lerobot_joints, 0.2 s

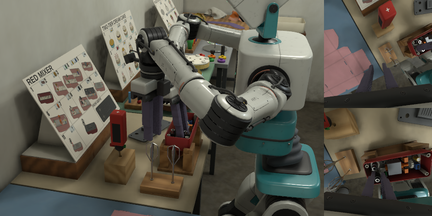R joints 103 -4 -94 91 -66 80 -67, 300 119 947, -19 7 -98, -35 -94 0, 19. L joints 118 73 -92 119 110 -108 28, 348 331 1048, 0 0 -100, -35 -94 0, 30. Torso joints 331. Base. Camera 114 1247 1549, 20 -89 -41, -97 -23 1
{"right_j1.pos": 103.0, "right_j2.pos": -3.9, "right_j3.pos": -94.4, "right_j4.pos": 91.0, "right_j5.pos": -66.0, "right_j6.pos": 79.7, "right_j7.pos": -67.3, "right_grip.pos": 15, "left_j1.pos": 118.2, "left_j2.pos": 73.1, "left_j3.pos": -91.6, "left_j4.pos": 118.6, "left_j5.pos": 110.1, "left_j6.pos": -107.9, "left_j7.pos": 28.1, "left_grip.pos": 23, "t1.pos": 331.4, "forward.pos": 0.0, "left.pos": 0.0, "turn_left.pos": 0.0}

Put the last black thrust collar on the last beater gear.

{"right_j1.pos": 102.6, "right_j2.pos": -3.9, "right_j3.pos": -94.8, "right_j4.pos": 91.1, "right_j5.pos": -66.4, "right_j6.pos": 79.3, "right_j7.pos": -67.3, "right_grip.pos": 0, "left_j1.pos": 118.2, "left_j2.pos": 73.1, "left_j3.pos": -91.6, "left_j4.pos": 118.6, "left_j5.pos": 110.1, "left_j6.pos": -107.9, "left_j7.pos": 28.1, "left_grip.pos": 23, "t1.pos": 331.4, "forward.pos": 0.0, "left.pos": 0.0, "turn_left.pos": 0.0}
